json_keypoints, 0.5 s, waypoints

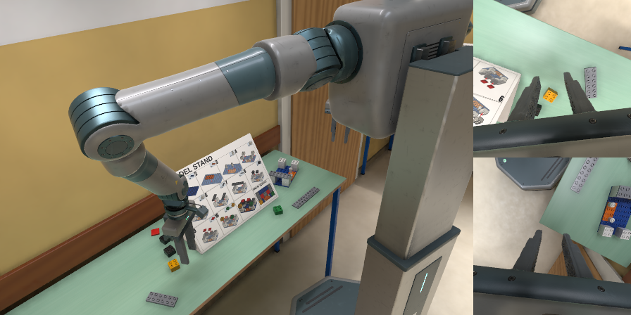R 361 -199 209, 0 0 -100, 83 56 0, 39. L 238 552 110, 0 -1 -100, -69 72 -1, 46. Base. Camera -449 701 853, 76 -39 -52, -49 -87 -8
{"right": {"points": [361.4, -199.3, 328.8, 336.9, -216.0, 208.8, 386.1, -182.7, 208.9]}, "left": {"points": [238.2, 553.0, 229.8, 215.4, 575.8, 109.7, 261.0, 528.5, 110.0]}, "base": [0.0, 0.0, 0.000]}

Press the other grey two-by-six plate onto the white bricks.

{"right": {"points": [361.7, -199.4, 328.7, 337.4, -215.8, 208.7, 386.1, -182.8, 208.8]}, "left": {"points": [209.2, 672.2, 172.5, 185.9, 695.6, 52.5, 232.3, 649.0, 52.5]}, "base": [0.1, -0.1, 0.000]}
